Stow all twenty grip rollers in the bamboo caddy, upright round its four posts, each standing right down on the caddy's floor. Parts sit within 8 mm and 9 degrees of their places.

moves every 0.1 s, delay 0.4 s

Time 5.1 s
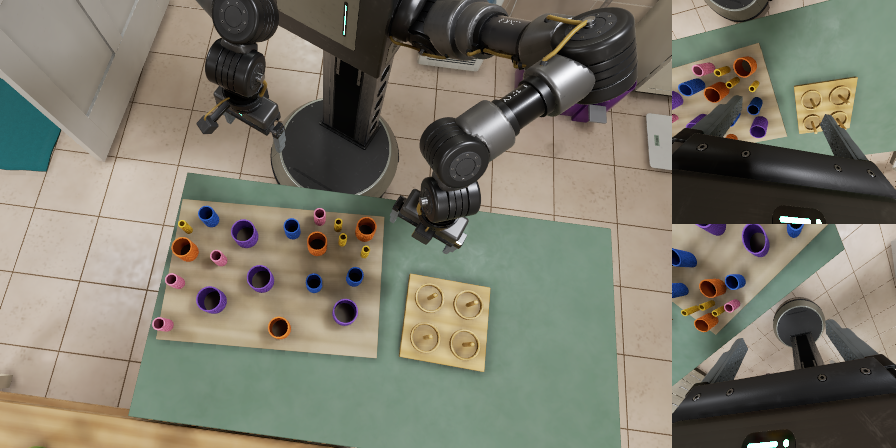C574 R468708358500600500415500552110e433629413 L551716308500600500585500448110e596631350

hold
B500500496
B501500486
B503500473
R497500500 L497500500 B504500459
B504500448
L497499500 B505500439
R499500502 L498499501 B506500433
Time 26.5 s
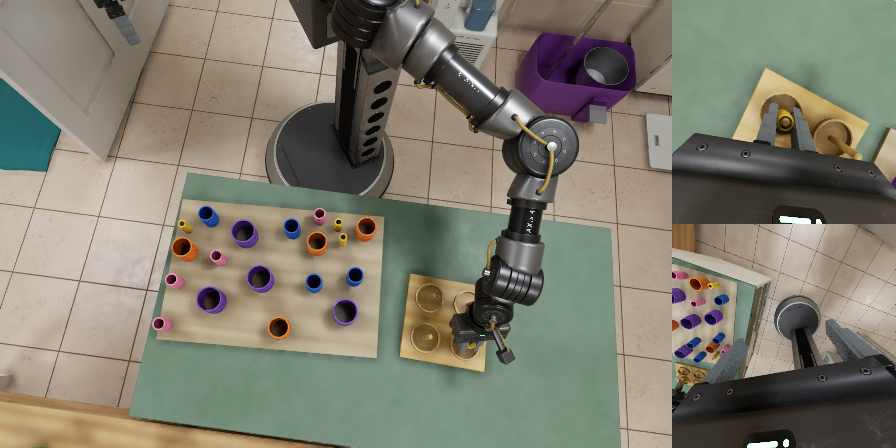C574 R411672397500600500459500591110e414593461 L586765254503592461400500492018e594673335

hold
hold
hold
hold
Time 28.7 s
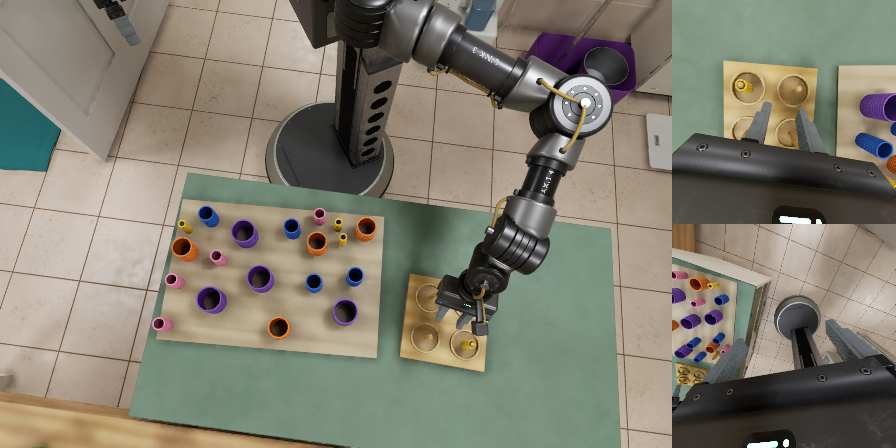C574 R411672397500600500459500591110e413593461 L570747268486592463406500535035e603661346

L477502521500520500500
L477500521500520500500
L477500522500521500500
L478500522500521501500e500498499
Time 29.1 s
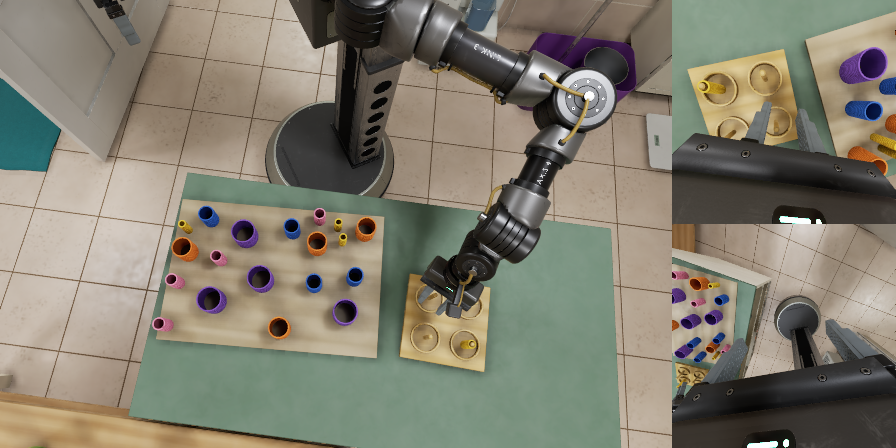C574 R411672397500600500459500591110e414593461 L560748277477592469420500560035e604660348

L478500521500520501500e499498498
L478501521501520500500e497498494
L478501521501520500500
L478500522500519500500
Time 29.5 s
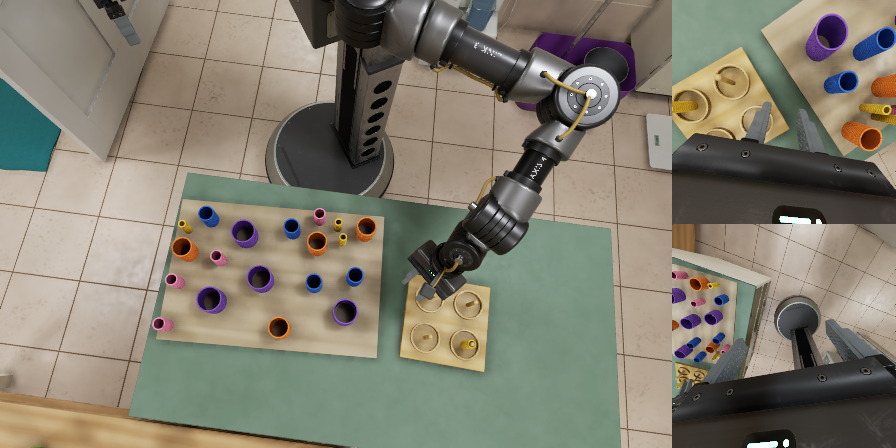C574 R411672397500600500459500591110e413593461 L551748286469592477441501581035e604658348

L478499522500519500500
L478500522500520500500
L478501522500521501500
L479501522501520501500e492500488
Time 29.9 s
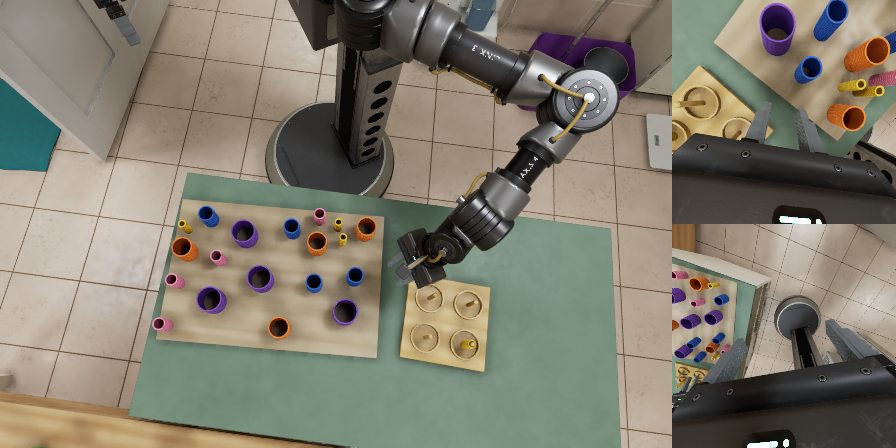C574 R411672397500600500459500591110e414594462 L542748295463592487467500594035e603657347

L479501522501520500500e491501486
L479501521500520500500e491501485
L479502522500520500500
L480503522500520500500
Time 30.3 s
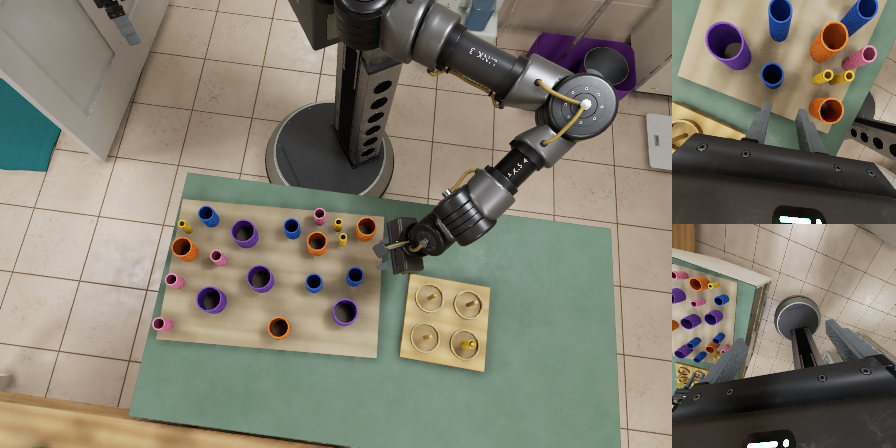C574 R411672397500600500459500591110e414593462 L533749304461592498495500600035e601655343

L480504522500520500500
L480506521500520500500
L480507521500520500500
L481508520501520500500e480506477
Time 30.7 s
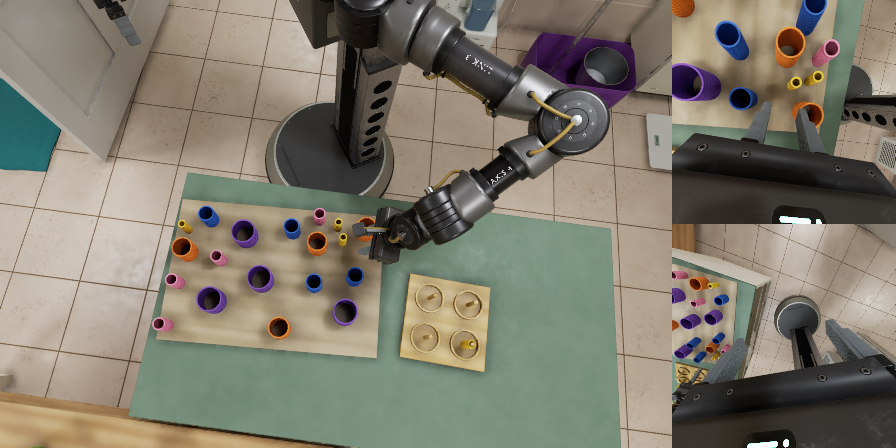C574 R411672397500600500459500591110e413593461 L524749313462592509523500597035e597655337

L483509519501520500500
L485508516500519500500
L490506513500516500500
L493504509500513500500
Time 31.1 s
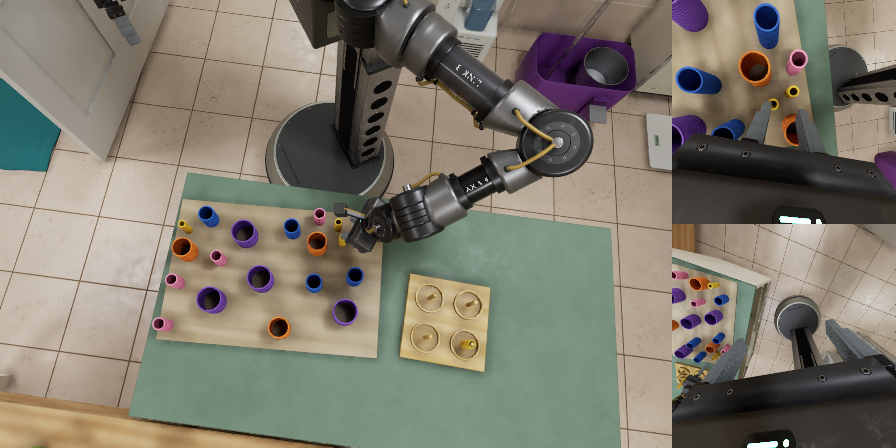C574 R411672397500600500459500591110e413593461 L516752322466592519550500587035e590655328

L497502505500508500500
hold
hold
hold
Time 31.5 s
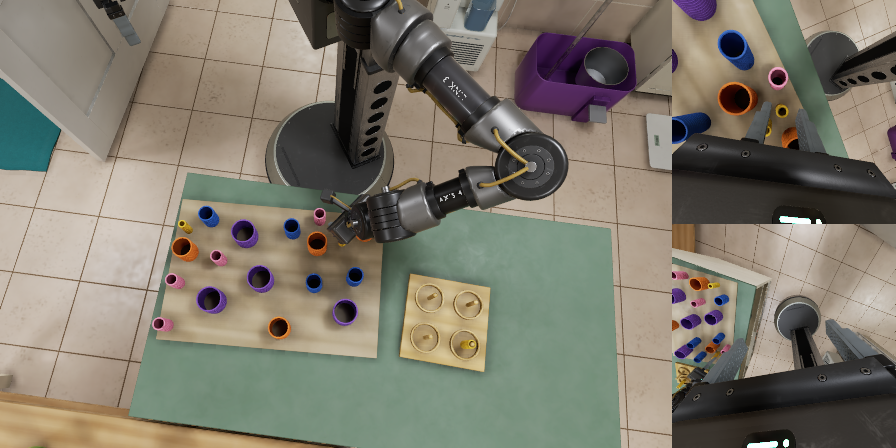C574 R411672397500600500459500591110e414593461 L511755328472592528570500571035e582657319

L499513499
L499526499
L499529499
L500523499
L501513500e490499493
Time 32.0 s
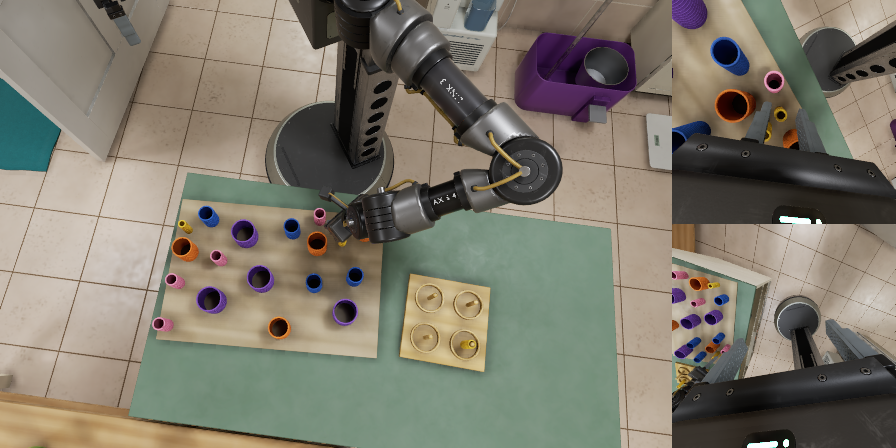C574 R411672397500600500459500591110e414593461 L511755328474592529573500568035e580657317

hold
hold
L500499500500500500474
hold
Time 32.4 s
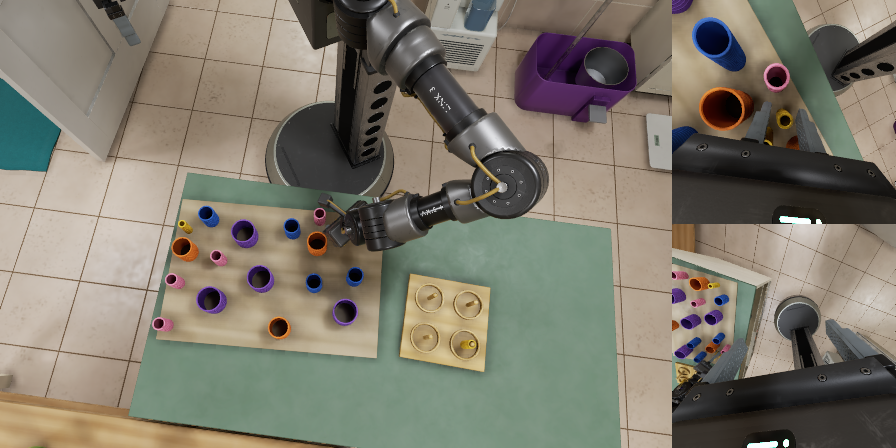C574 R411672397500600500459500591110e414593461 L510766328474592529573499568035e573659313

L499500500
hold
hold
hold
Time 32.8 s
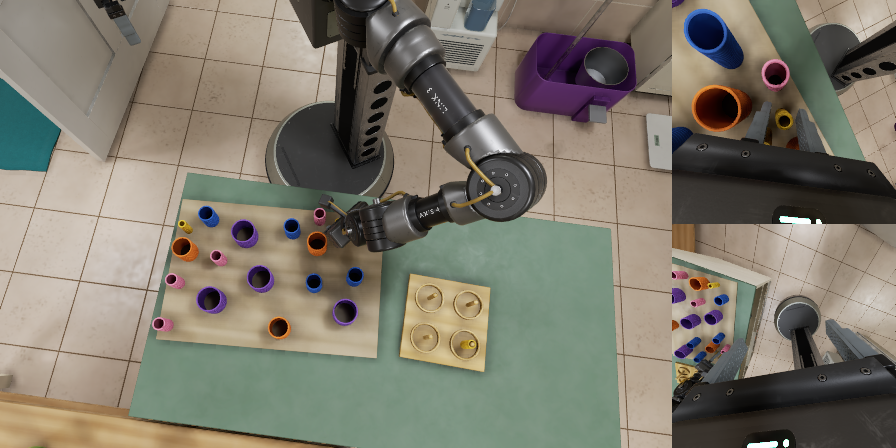C574 R411672397500600500459500591110e413593461 L510767328474592529573500568035e572658312

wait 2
L500494500
L500487500e506491503
L500480500
L501476501
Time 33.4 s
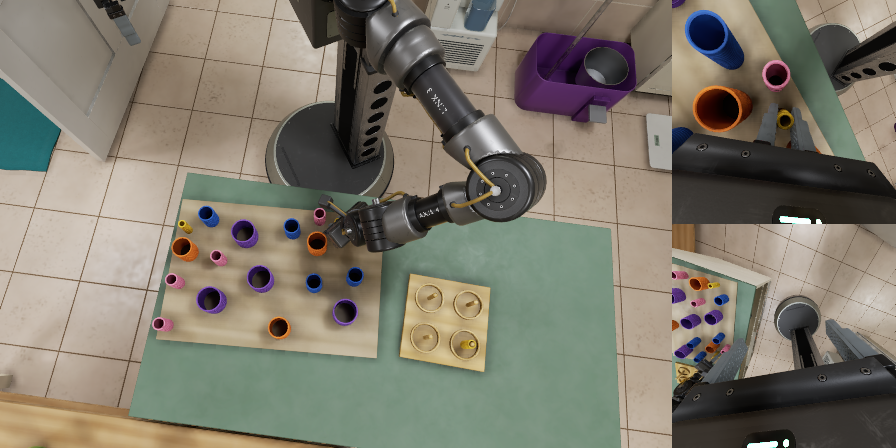C574 R411672397500600500459500591110e413593461 L510767328474592529573500568018e572658312

L500473501
L500472500500499500500
L503472498500495500500
L506474496500491500500
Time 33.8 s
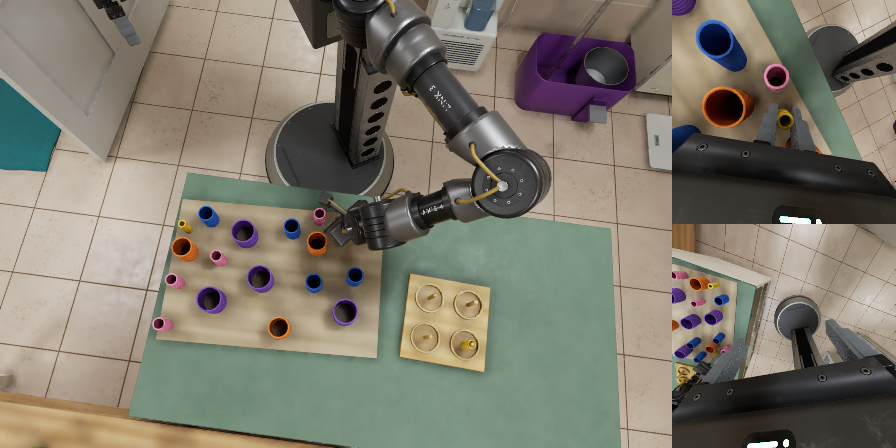C574 R411672397500600500459500591110e413593461 L510762328474592529573500568018e574656313

L511478492500486500500
L516483489500482500500e526493526
L521489487500481500500e525496528
L523493485500481500500
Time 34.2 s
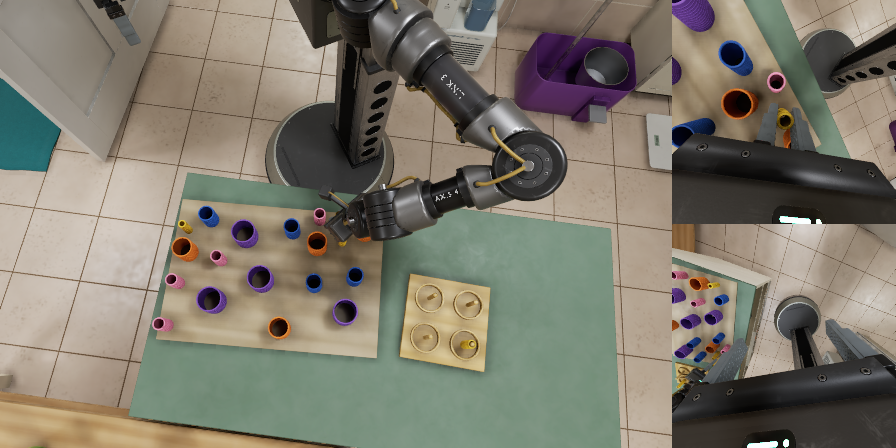C574 R411672397500600500459500591110e413593461 L511751328473592528571500570018e580653318

L523496484500480500500
L524499484500480500500
L524500484500481500500
L524500484500481500500
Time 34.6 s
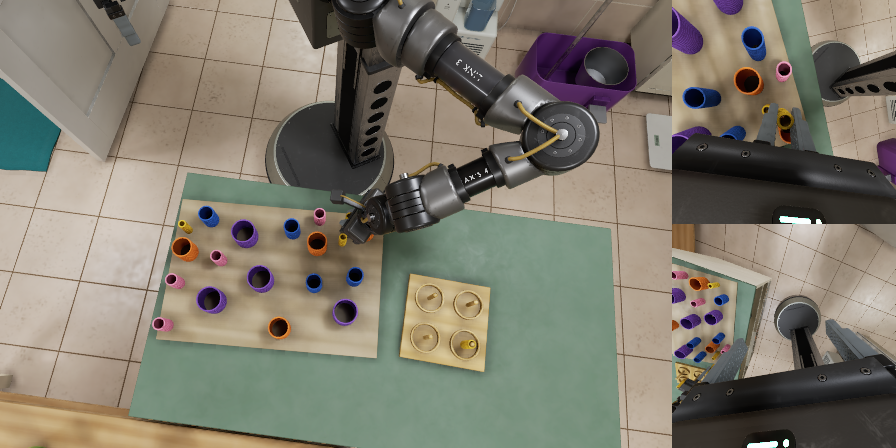C574 R411672397500600500459500591110e414593461 L517744323467592521553500585018e590650328

L524500485500480500500e514503523
L525500484500480500500
L525500484499481500500
L525501484499481500500
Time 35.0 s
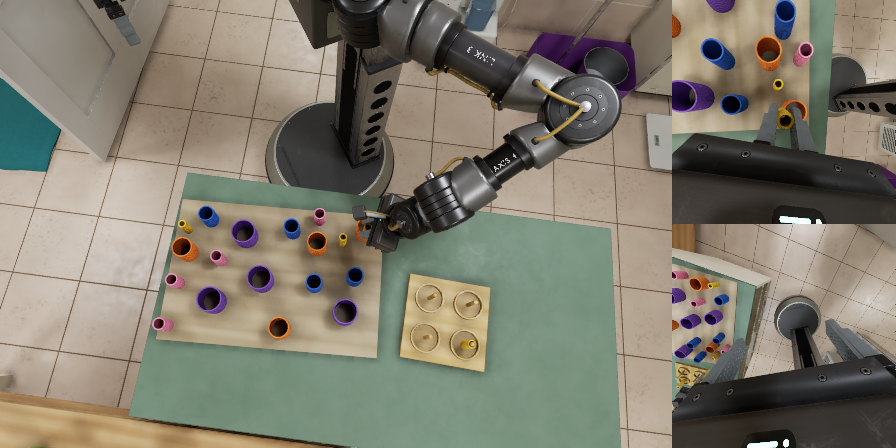C574 R411672397500600500459500591110e414593461 L527743316463592511528500596018e598648338

L525501484500480500500
L524500484500480500500
L525500484500480499500
L526500484500481499500e506506514
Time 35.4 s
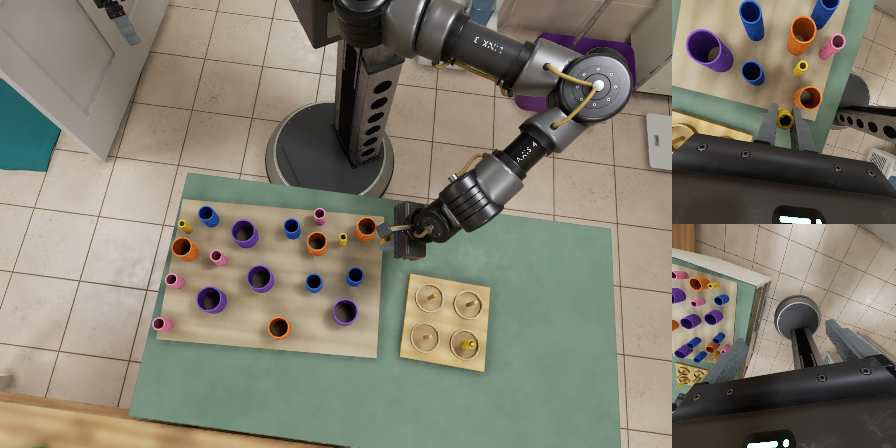C574 R412672397500600500459500591110e413593461 L537743310461592501500500600018e603648347

L526500484500481500500e506507514
L526500484499480500500
L525500485499480500500
L526500485500480500500
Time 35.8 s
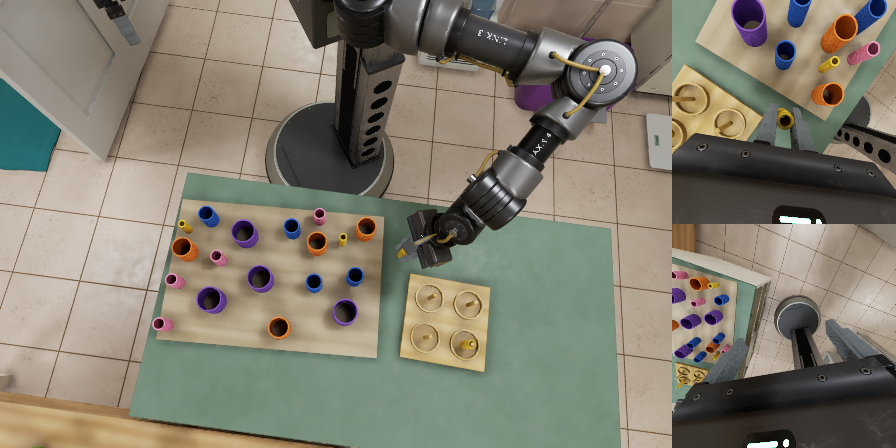C574 R411672397500600500459500591110e413593461 L547743303462592490472500596018e606649354

L526500484500481500500
L526500484500481499500
L526500484500481499500
L526500485500480500500
